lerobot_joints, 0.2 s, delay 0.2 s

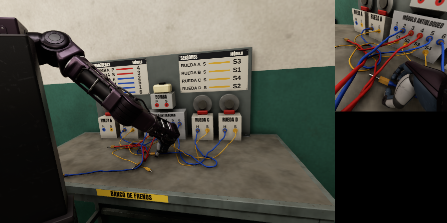R joints -39 31 42 61 110 -50 -54, 142 -506 1, 22 40 -89, 87 -49 0, 14, tips 14 21 91, 14 58 91, 6 37 62, -8 34 56, -18 33 50. Torso joints 883. Base. Camera -688 -199 423, 88 -41 -22, -44 -90 -7
{"j1.pos": -38.8, "j2.pos": 30.5, "j3.pos": 41.7, "j4.pos": 61.1, "j5.pos": 109.6, "j6.pos": -49.5, "j7.pos": -54.0, "grip.pos": 17, "thumb_x.pos": 14.2, "thumb_y.pos": 21.0, "thumb_z.pos": 90.7, "index_x.pos": 14.1, "index_y.pos": 57.8, "index_z.pos": 91.5, "middle_x.pos": 5.6, "middle_y.pos": 36.5, "middle_z.pos": 61.8, "ring_x.pos": -8.1, "ring_y.pos": 34.0, "ring_z.pos": 55.5, "little_x.pos": -17.7, "little_y.pos": 32.6, "little_z.pos": 50.1, "t1.pos": 882.9, "forward.pos": 0.0, "left.pos": 0.0, "turn_left.pos": 0.0}

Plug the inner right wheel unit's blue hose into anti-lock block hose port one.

{"j1.pos": -37.8, "j2.pos": 30.5, "j3.pos": 41.6, "j4.pos": 59.4, "j5.pos": 109.7, "j6.pos": -49.9, "j7.pos": -55.2, "grip.pos": 17, "thumb_x.pos": 14.3, "thumb_y.pos": 21.4, "thumb_z.pos": 90.7, "index_x.pos": 13.9, "index_y.pos": 57.8, "index_z.pos": 91.4, "middle_x.pos": 5.6, "middle_y.pos": 36.5, "middle_z.pos": 61.9, "ring_x.pos": -8.1, "ring_y.pos": 34.0, "ring_z.pos": 55.6, "little_x.pos": -17.5, "little_y.pos": 32.7, "little_z.pos": 50.2, "t1.pos": 882.9, "forward.pos": 0.0, "left.pos": 0.0, "turn_left.pos": 0.0}
